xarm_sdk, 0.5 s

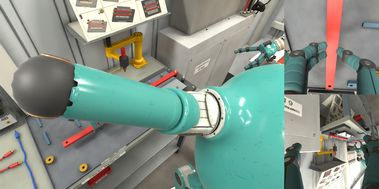R 398 -283 152, 26 79 -56, -95 31 0, 126, tips 0 -75 146, 12 74 147, -12 74 147. L 279 507 66, -2 -1 -100, 93 36 -3, 18, tips 0 19 145, 12 -17 147, -12 -17 146. Base. Camera -146 431 683, 64 -20 -74, -29 -96 0
right.set_servo_cartesian([397.8, -283.3, 151.5, 180.0, 56.2, -108.2])
right.set_gripper_position(850)
right.move_thumb(0.0, -74.9, 145.6)
right.move_index(11.5, 73.7, 146.7)
right.move_middle(-11.5, 73.7, 146.7)
left.set_servo_cartesian([279.1, 506.5, 66.1, -178.5, 0.1, 111.2])
left.set_gripper_position(122)
left.move_thumb(0.0, 18.6, 144.6)
left.move_index(11.5, -16.6, 146.6)
left.move_middle(-11.5, -16.6, 146.4)
base.move(0.0, 0.0, 0.0)

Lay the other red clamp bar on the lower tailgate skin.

right.set_servo_cartesian([397.7, -283.7, 151.3, 179.7, 56.2, -108.4])
right.move_index(11.5, 73.6, 146.8)
right.move_middle(-11.5, 73.6, 146.8)
left.set_servo_cartesian([295.2, 485.8, 87.6, -178.5, 0.0, 111.2])
left.set_gripper_position(21)
left.move_thumb(0.0, -2.8, 135.1)
left.move_index(11.5, 2.0, 139.0)
left.move_middle(-11.5, 0.8, 139.7)
